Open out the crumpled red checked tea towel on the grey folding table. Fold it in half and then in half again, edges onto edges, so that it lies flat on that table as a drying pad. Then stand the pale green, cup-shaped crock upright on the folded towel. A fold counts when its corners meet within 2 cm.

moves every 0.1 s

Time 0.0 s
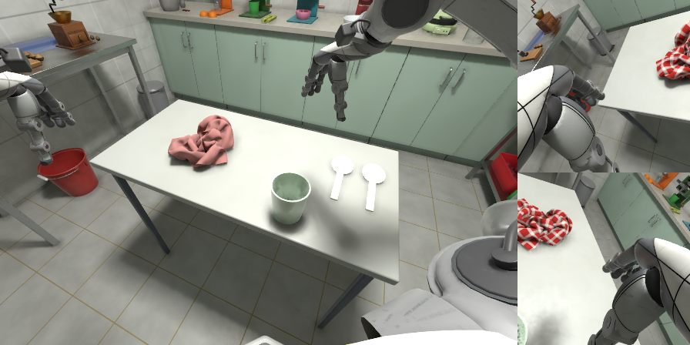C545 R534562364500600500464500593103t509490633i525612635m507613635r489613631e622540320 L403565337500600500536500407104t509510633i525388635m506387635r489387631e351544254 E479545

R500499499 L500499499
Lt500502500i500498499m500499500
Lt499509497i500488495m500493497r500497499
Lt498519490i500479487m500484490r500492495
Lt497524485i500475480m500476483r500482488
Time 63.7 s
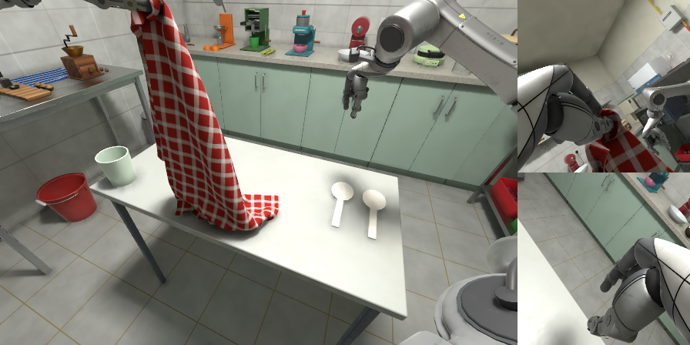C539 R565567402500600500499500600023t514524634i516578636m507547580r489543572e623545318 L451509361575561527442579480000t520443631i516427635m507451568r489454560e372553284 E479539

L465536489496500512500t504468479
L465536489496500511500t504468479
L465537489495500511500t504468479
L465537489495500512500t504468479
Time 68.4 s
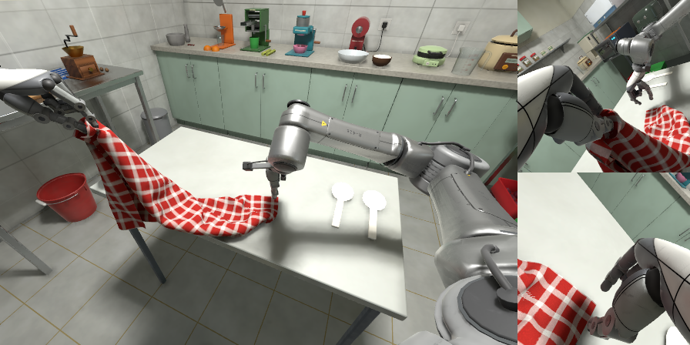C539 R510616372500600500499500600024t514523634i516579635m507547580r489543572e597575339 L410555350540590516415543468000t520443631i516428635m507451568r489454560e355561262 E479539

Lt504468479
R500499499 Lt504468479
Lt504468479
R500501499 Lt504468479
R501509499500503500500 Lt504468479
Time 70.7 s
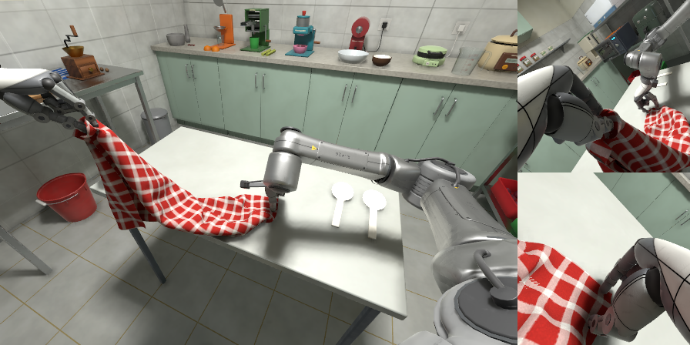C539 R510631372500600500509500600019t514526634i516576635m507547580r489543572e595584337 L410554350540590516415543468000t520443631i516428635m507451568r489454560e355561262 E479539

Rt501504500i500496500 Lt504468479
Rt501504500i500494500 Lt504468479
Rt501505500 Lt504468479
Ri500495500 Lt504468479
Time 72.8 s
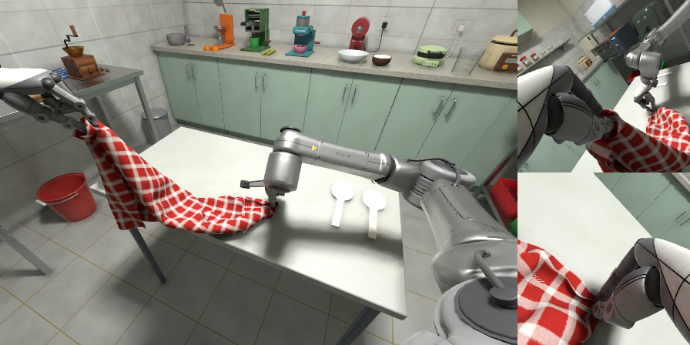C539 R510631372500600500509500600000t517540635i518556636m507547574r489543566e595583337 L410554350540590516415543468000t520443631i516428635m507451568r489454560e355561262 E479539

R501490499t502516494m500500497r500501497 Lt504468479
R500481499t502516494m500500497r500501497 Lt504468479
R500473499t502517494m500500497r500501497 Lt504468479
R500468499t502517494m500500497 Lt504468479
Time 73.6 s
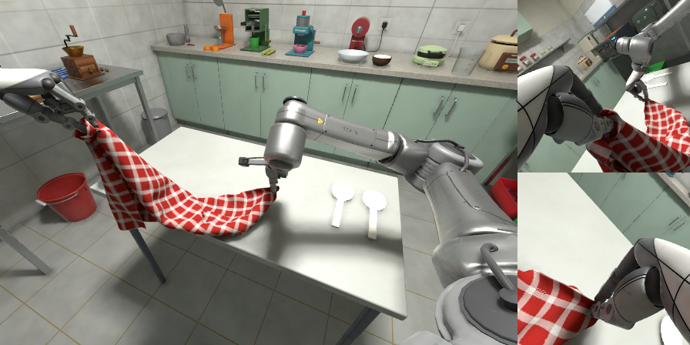C539 R510614372500600500509500600000t517540635i518556636m507548568r489546560e595574340 L410555350540590516415543468000t520443631i516428635m507451568r489454560e355561262 E479539

Rt502517494 Lt504468479
Rt502517494 Lt504468479
Rt502517494 Lt504468479
Rt502517494 Lt504468479
Rt502517494 Lt504468479
R501499499t502517494 Lt504468479
Rt502517494 Lt504468479
R502495500t503526490i505474488m500500501r500499501 L500497499t504468479
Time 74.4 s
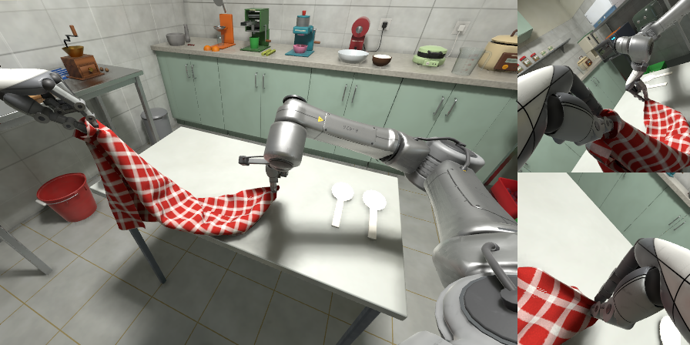C539 R510613372500600500509500600000t517540635i518556636m507548568r489547560e595573340 L410555350540590516415543468000t520443631i516428635m507451568r489454560e355561262 E479539

R504488500501500500500t505539480i508461477 L500495499499499501500t504468479
R509477500t506544475i510457472 L500491499499497501500t504468479
R514466500502501500500t506544475r499500500e510469499 L500487500499496502500t504468479
R518457500t506544475i510457471m500500499e514463497 L499483500500495502500t504468479
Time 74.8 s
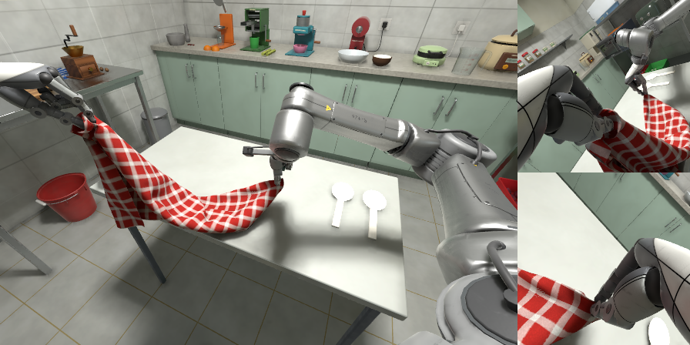C539 R513605372500600502509498600000t517541635i518555636m507548569r489546561e598566340 L410551350538591516416541465000t520443631i516428635m507451568r489454560e355558262 E479539

R520451501502501500500t506544475r500501499 L498482501500495502500t504468479e500486501
R520449501502501500500t506544475 L498481501499495502500t504468479
R521448501502501499500t506544475e515462490 L499481501499494502500t504468479
R521448501502501499500t506544475e513462489 L499481501499494502500t504468479
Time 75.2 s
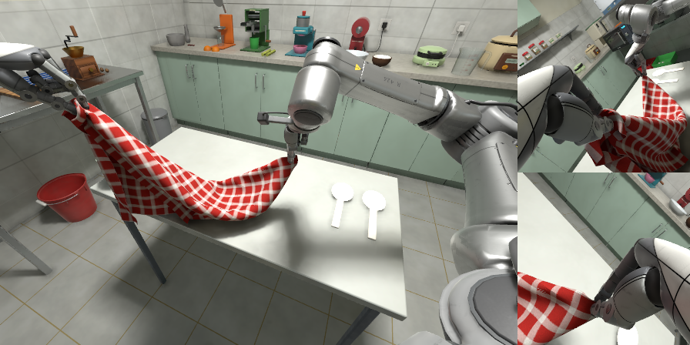C539 R521587373500600504511496599000t517541634i518556636m507548568r489547560e604551336 L409545351535592517417538459000t520443631i516428635m507451568r489454560e355552262 E479539

R521447501502501500500t506544475 L498481501499494502500t504468479
R522448501502501500500t506544475 L498481502499494502500t504468479
R524450501502501499500t506544475 L498482502500494502500t504468479
R526453500502501499500t506544475e515471481 L498482502499494502500t504468479
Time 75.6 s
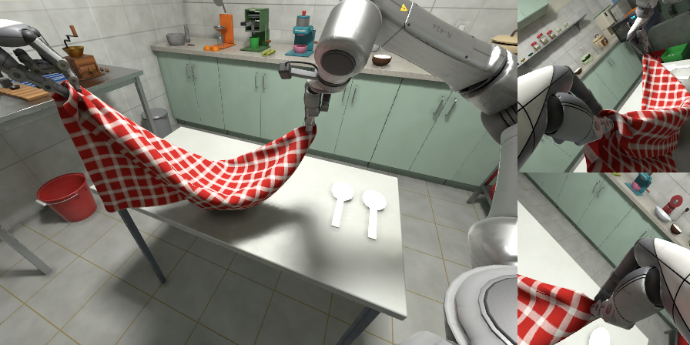C539 R531563374501600508512492599000t517541634i518556636m507548568r489547560e610538330 L408537353530594519421535450000t520443631i516428635m507451568r489454560e356546262 E479539

R530455499502501500500t506544475e518472476 L497482502499493503500t504468479
R535456499503501500500t506544475 L497483501499493503500t504468479
R538459499503501499500t506544475 L497484502499493502500t504468479
R538460499503501499500t506544475 L497485503499493502500t504468479
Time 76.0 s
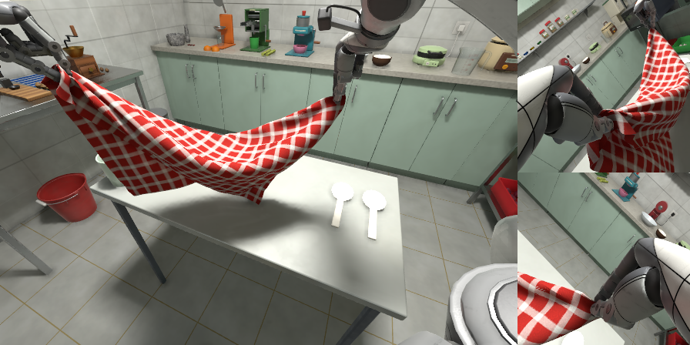C539 R545544374502599512513488598000t517541634i518556636m507548568r489547560e619528319 L407530354525595519425532442000t520443631i516428635m507451568r489454560e356540263 E479539

R538461499503502500500t506544475 L496486503499493502500t504468479
R538461499503502500500t506544475 L496485503498493502500t504468479
R536463498503501499500t506544475 L496486502498493502500t504468479
R530469498502501499500t506544475 L497488501499495502500t504468479
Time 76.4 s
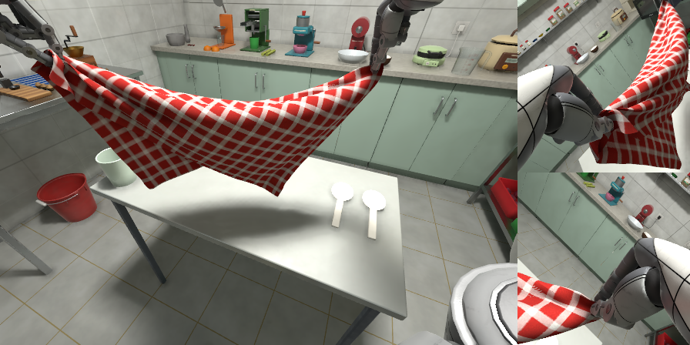C539 R561529374502599515515484598000t517541634i518556636m507548568r489547560e625523308 L405524356520596519430528434000t520443631i516428635m507451568r489454560e358535264 E479539

R522477498502501499500t506544475 L497491501500496502500t504468479
R513485499t506544475 L498495501500497501500t504468479
Rt506544475 Lt504468479
R501497499t506544475 Lt504468479
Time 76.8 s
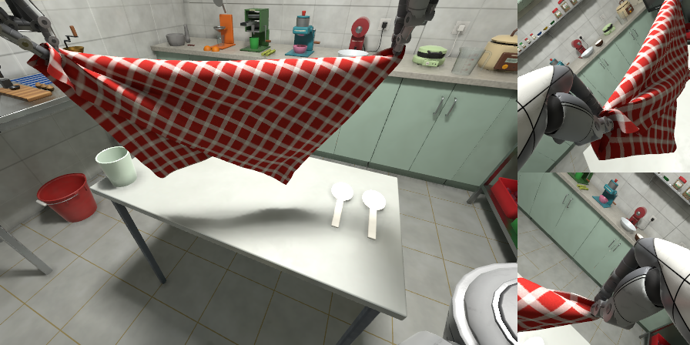C539 R567522374503599517516483597000t517541634i518556636m507548568r489547560e627521304 L404522357518596519433526431000t520443631i516428635m507451568r489454560e359533265 E479539

Rt506544475 Lt504468479
Rt506544475 L499498498t504468479
Rt506544475 Lt504468479
Rt506544475 Lt504468479
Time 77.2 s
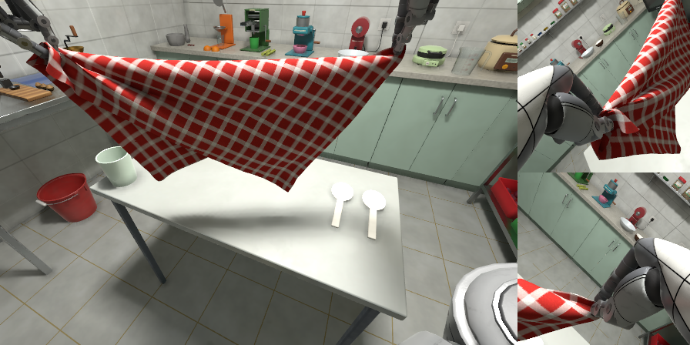C539 R567522374503598517516483597000t517541634i518556636m507548568r489547560e627521304 L404522357518596519433526431000t520443631i516428635m507451568r489454560e359533264 E479539

Rt506544475 Lt504468479
Rt506544475 Lt504468479
Rt506544475 Lt504468479
Rt506544475 Lt504468479
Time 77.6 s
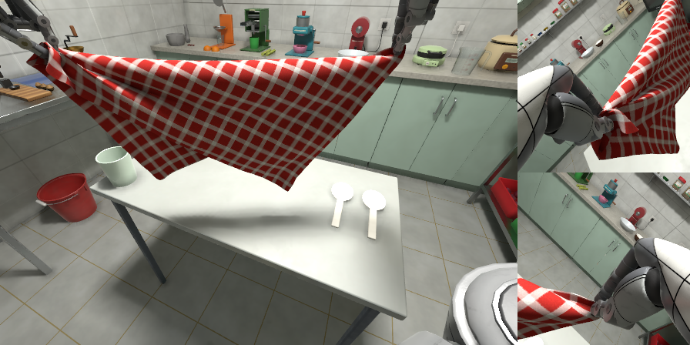C539 R567522374503598517516483597000t517541634i518556636m507548568r489547560e627521304 L404522357518596519433526431000t520443631i516428635m507451568r489454560e359533264 E479539

Rt506544475 Lt504468479
Rt506544475 Lt504468479
Rt506544475 Lt504468479
Rt506544475 Lt504468479
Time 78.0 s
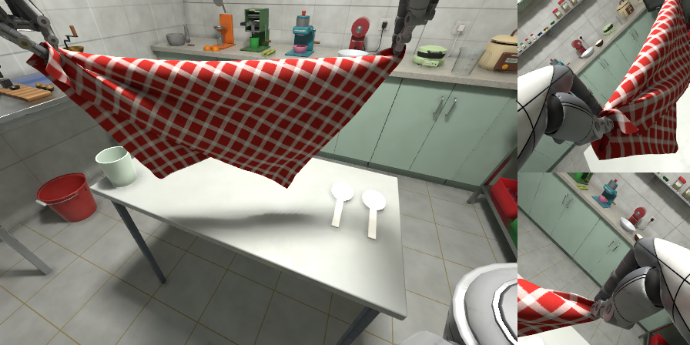C539 R567522374503598517516483597000t517541634i518556636m507548568r489547560e627521304 L404522357518596519433526431000t520443631i516428635m507451568r489454560e359533264 E479539

Rt506544475 Lt504468479
Rt506544475 Lt504468479
Rt506544475 Lt504468479
Rt506544475 Lt504468479
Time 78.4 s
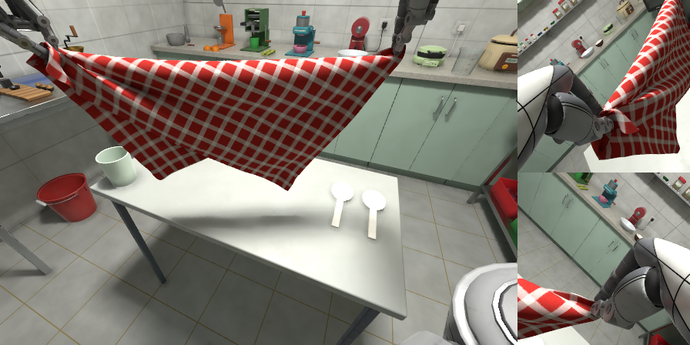C539 R567522374503598517516483597000t517541634i518556636m507548568r489547560e627521304 L404522357518596519433526431000t520443631i516428635m507451568r489454560e359533264 E479539

Rt506544475 Lt504468479
Rt506544475 Lt504468479
Rt506544475 Lt504468479
Rt506544475 Lt504468479
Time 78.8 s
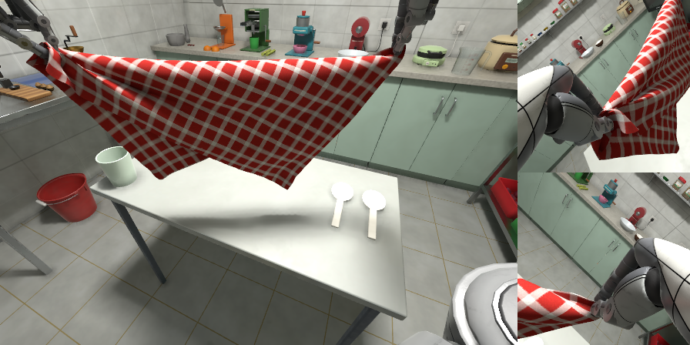C539 R567522374503598517516483597000t517541634i518556636m507548568r489547560e627521304 L404522357518596519433526431000t520443631i516428635m507451568r489454560e359533264 E479539

Rt506544475 Lt504468479
Rt506544475 Lt504468479
R500503495t506544475 L500503495t504468479
R500509489t506544475 L500509489t504468479
R500516481t506544475 L501517481t504468479e489508484
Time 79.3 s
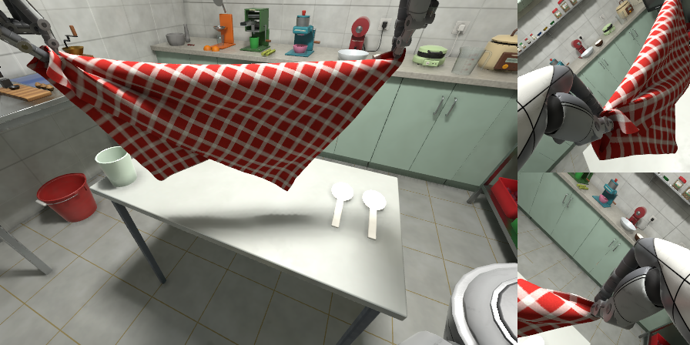C539 R567524372503598517516483597000t517541634i518556636m507548568r489547560e628521302 L404524355518596519433526431000t520443631i516428635m507451568r489454560e357534262 E479539

R499524473t506544475 L501525474t504468479
R499531471t506544475 L501532472t504468479
R499535475t506544475 L501536476499499500500t504468479
R499537489500501501500t506544475 L501539491499498500500t504468479
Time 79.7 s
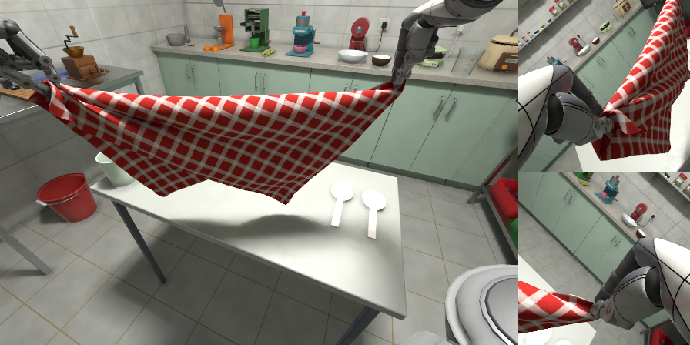C539 R567536363504598518516482597000t517541634i518556636m507548568r489547560e633518287 L405536346517597520433526430000t520443631i516428635m507451568r489454560e351541251 E479539

R499538507499502501500t506544475 L501539509499498499500t504468479
R498539523499503501500t506544475 L501540524499497499500t504468479
R497540533500504500500t506544475 L500540533500496500500t504468479
R497538535501504500500t506544475 L500539536501495500500t504468479
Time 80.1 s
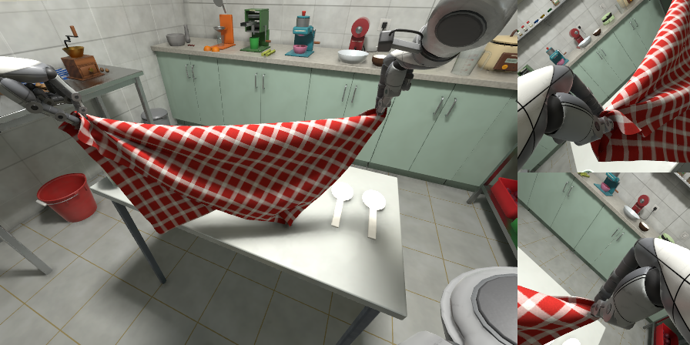C539 R566551368503599517519483597000t517541634i518556636m507548568r489547560e633519290 L405551352517597519436526428000t520443631i516428635m507451568r489454560e351550254 E479539

R497537535500504500500t506544475 L501538536501495500500t504468479e509517521
R497536535501504500500t506544475 L501538536501495500500t504468479
R496538536501504500500t506544475e489521534 L500538537501495501500t504468479
R496537536501504500500t506544475 L501539538501495501500t504468479
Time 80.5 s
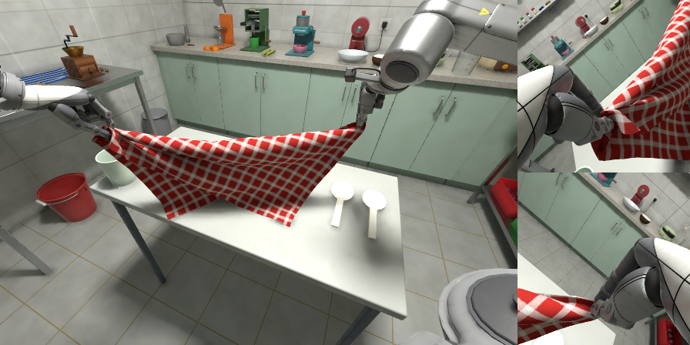C539 R565569385504599516526483595000t517541634i518556636m507548568r489547560e629528304 L405570370516597520442526423000t520443631i516428635m507451568r489454560e355557263 E479539

R495535536501504500500t506544475 L503539537501495501500t504468479
R495535534500504500500t506544475 L506540534501496500500t504468479
R495533532499505500500t506544475 L510540532t504468479
R494531530498505501500t506544475 L513541531t504468479
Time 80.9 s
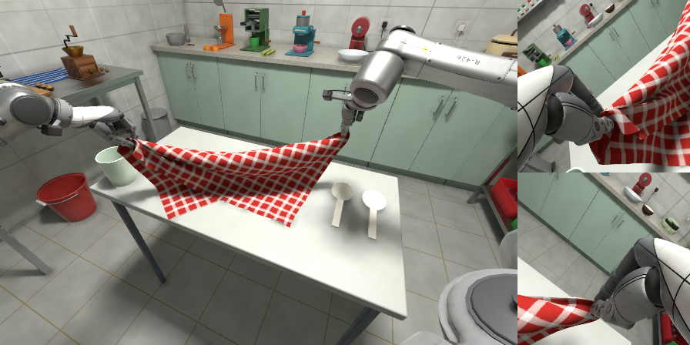C539 R563583398505599514530485594000t517541634i518556636m507548568r489547560e624537316 L407585383515597521445526420000t520443631i516428635m507451568r489454560e363566273 E479539

R493530528498505501500t506544475 L515541530501499501500t504468479
R493528527498505501500t506543475 L518541528t504468479
R493525525498505501500t506543475 L518540525t504468479
R494521520498504501500t506543475 L518537520t504468479
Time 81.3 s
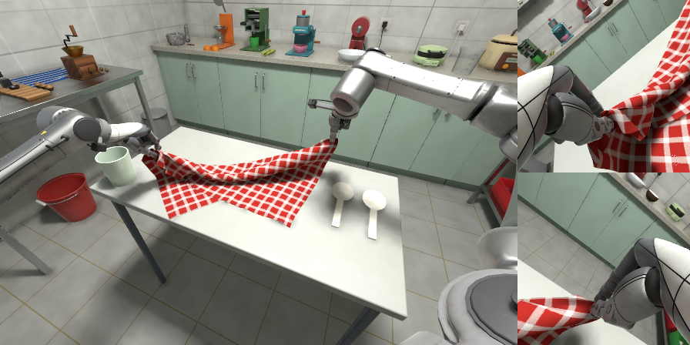C539 R560597411504600509538490592000t517541634i518556636m507548568r489547560e616546326 L415605397515597521446525420000t520443631i516428635m507451568r489454560e373574282 E479539

R496515514t506543475 L518533514t504468479
R497509509500501500500t506543475 L517530508t504468479
R497505505t506543475 L516526504t504468479
R497502503t506543475 L513521503t504468479e511508506
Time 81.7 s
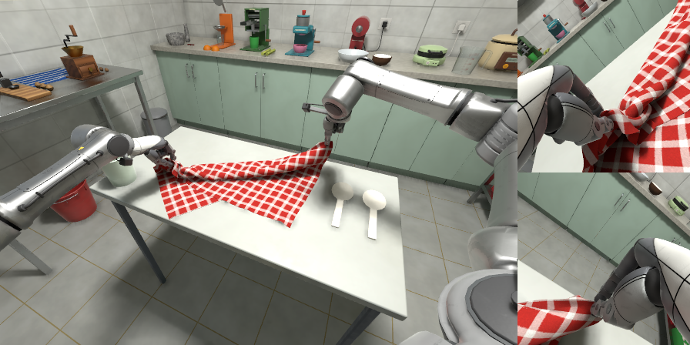C539 R559602416503600507540492591000t517541634i518556636m507548568r489547560e612550329 L422618401515597521446526420000t520443631i516428635m507451568r489454560e380581286 E479539

R498501502t506543475 L510516501t504468479e509506505
R499500501t506543475 L506508500t504468479
Rt506543475 Lt504468479
Rt506543475 Lt504468479
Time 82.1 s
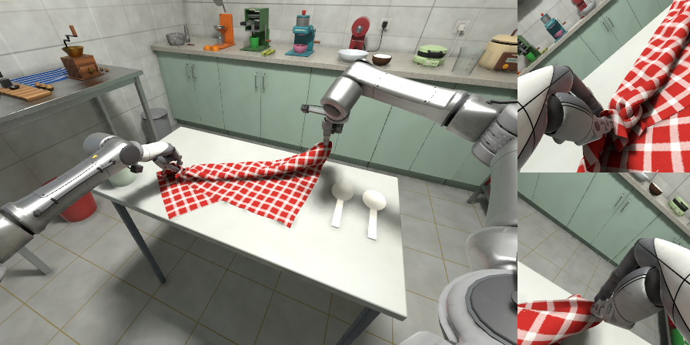C539 R559603417503600508540492591000t517541634i518556636m507548568r489547560e612551330 L425623402514597521446526420000t520443631i516428635m507451568r489454560e382583287 E479539

Rt506543475 Lt504468479
Rt506543475 L500499499t504468479
Rt506543475 Lt504468479
Rt506543475 Lt504468479
Rt506543475 Lt504468479
Rt506543475 Lt504468479
Rt506543475 Lt504468479
Rt506543475 Lt504468479
Rt506543475 Lt504468479
Rt506543475 Lt504468479
Rt506543475 Lt503471481i507541480r500500501
Rt506543475 Lt499491493i504526490m500500502r500501504
Rt506543475 Lt495521502i501503498m500501506r500503507
Rt506543475 Lt495531503i500491500m500501508r500502507
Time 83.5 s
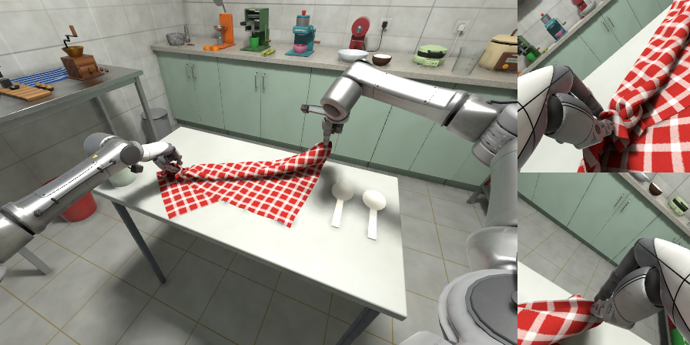C539 R559603417503600508540492591000t517541634i518556636m507548568r489547560e612551330 L425623402514597522446526420000t519446631i516429635m507451569r489455562e382583287 E479539

Rt506543475 Lt494536502i500488501m500501506r500501506
Rt506543475 Lr500500505
Rt506543475 Lt499510500i500496500m500501505
Rt506543475 Lt500500501
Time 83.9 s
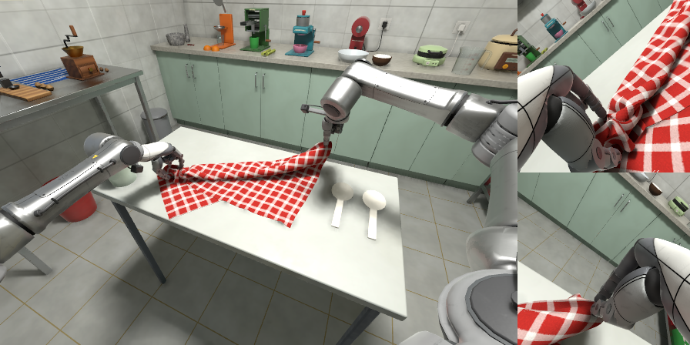C539 R559603417503600508540492591000t517541634i518556636m507548568r489547560e612551330 L425623402514597522446526420031t513483634i516418635m507453577r489456571e382583287 E479539

Rt506543475 Lt500497501
Rt506543475 Lt500498500
Rt506543475 L500498498
Rt506543475 L500495498
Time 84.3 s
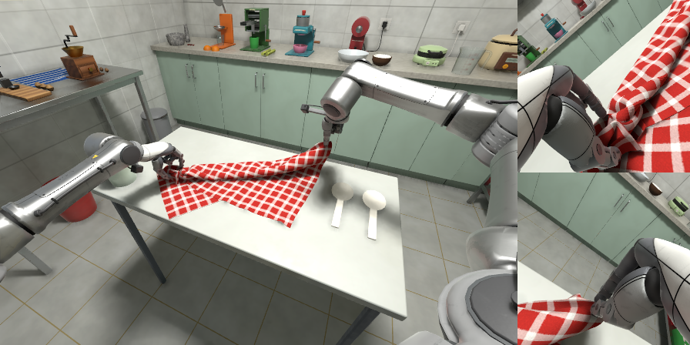C539 R559603417503600508540492591000t517541634i518556636m507548568r489547560e612551330 L425623402514597522446526420028t514480634i516418635m507453580r489456571e382583287 E479539

Rt506543475 L499491499
Rt506543475 L499487499
Rt506543475 L500484498
Rt506543475 L501481498
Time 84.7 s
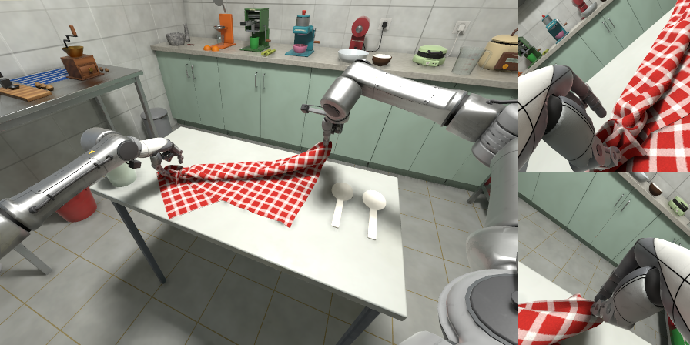C539 R559603417503600508540492591000t517541634i518556636m507548568r489547560e612551330 L425619402514597522446526420028t514480634i516418635m507453580r489456571e381581287 E479539

Rt506543475 L503479497499500501500
Rt506543475 L506478494497499502500
Rt506543475 L510477491495498503500
Rt506543475 L514477489492497505500
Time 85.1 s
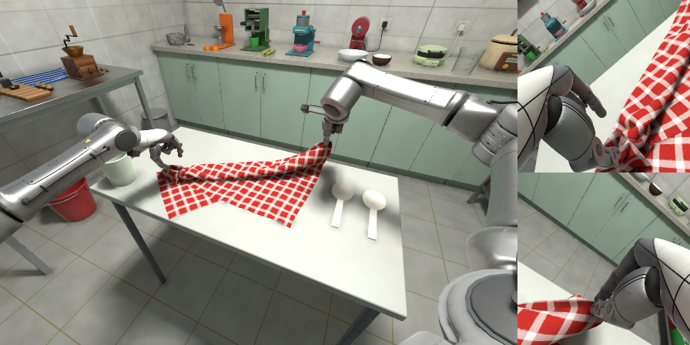C539 R559603417503600508540492591000t517541634i518556636m507548568r489547560e612551330 L428610400512598518446521418028t514480634i516418635m507453580r489456571e380576288 E479539

Rt506543475 L515479488491497505500
Rt506543475 L514484489493498504500
Rt506543475 L509489492495499503500
Rt506543475
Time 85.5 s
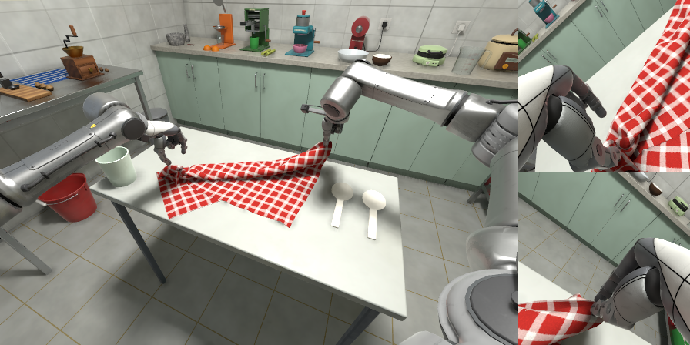C539 R559603417503600508540492591000t517541634i518556636m507548568r489547560e612551330 L433603396505600508448510415028t514480634i516418635m507453580r489456571e382570291 E479539

Rt506543475
Rt506543475
Rt506543475
Rt506543475 L503499497t501498500i500502500
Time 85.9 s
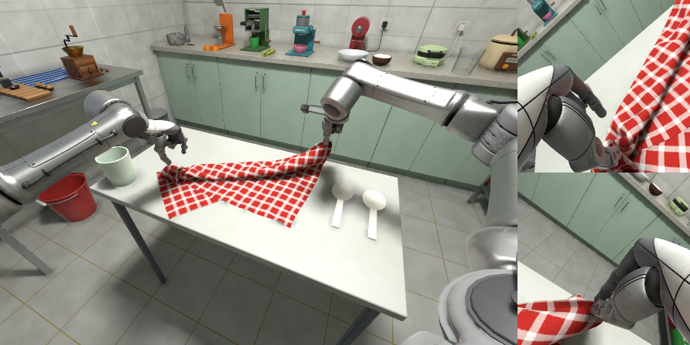C539 R559603417503600508540492591000t517541634i518556636m507548568r489547560e612551330 L433603396504600507448509415028t514480634i516418635m507453580r489456571e382569291 E479539

Rt506543475 L510499494
Rt506543475 L520500489500499500500t501485498i501514498m500500498r500500498
Rt506543475 L531500484499499501500t500499500i500501500m500499500r501500500
Rt506543475 L540501481t500495500i500504500
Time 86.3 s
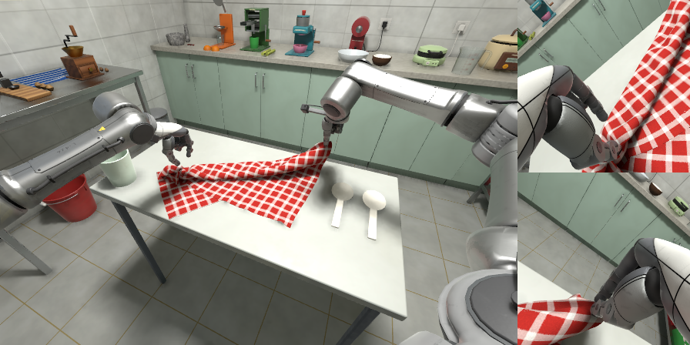C539 R559603417503600508540492591000t517541634i518556636m507548568r489547560e612551330 L441603392504600507449508414015t515471633i517427634m507453579r489456570e383570291 E479539

Rt506543475 L546501478498500501500t499506501i499495501m500500501r500500501e511501508
Rt506543475 L550502476
Rt506543475 L550500477499499501500
Rt506543475 L550501476498499501500t500501500
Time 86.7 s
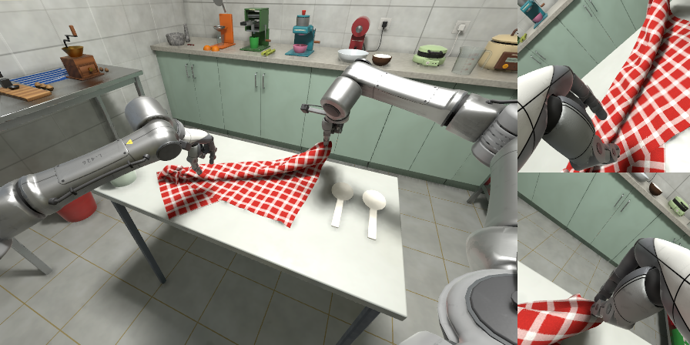C539 R559603417503600508540492591000t517541634i518556636m507548568r489547560e612551330 L461604383502600505449506414023t514476634i516422635m507453580r489456571e388572295 E479539

Rt506543475 L549500476
Rt506543475 L550501476498500500500
Rt506543475 L550501477498499500500
Rt506543475 L550502477498499501500
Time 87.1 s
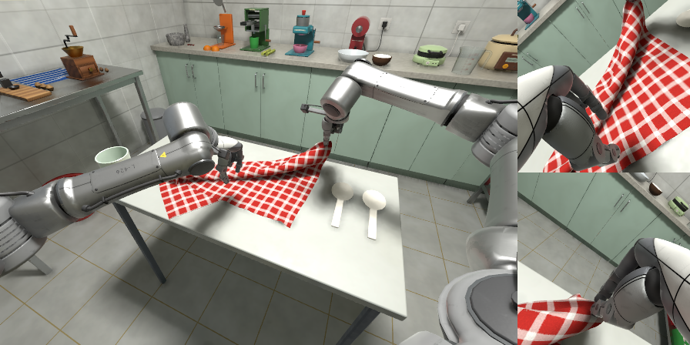C539 R559603417503600508540492591000t517541634i518556636m507548568r489547560e612551330 L482605373501600502451503413023t514476634i516422635m507453580r489456571e397574300 E479539

Rt506543475 L550503477
Rt506543475 L549505477499500501500
Rt506543475 L548509479
Rt506543475 L546514481
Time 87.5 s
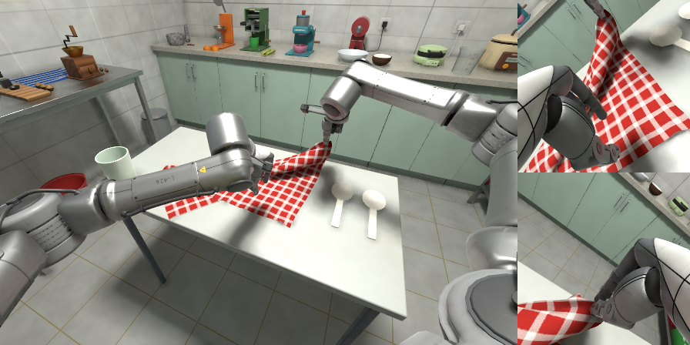C539 R559603417503600508540492591000t517541634i518556636m507548568r489547560e611551330 L503608364500600501451500413023t514476634i516422635m507453580r489456571e411576305 E479539

Rt506543475 L543517483e533509507
Rt506543475 L537517486
Rt506543475 L528513489
Rt506543476i510457472 L518508493
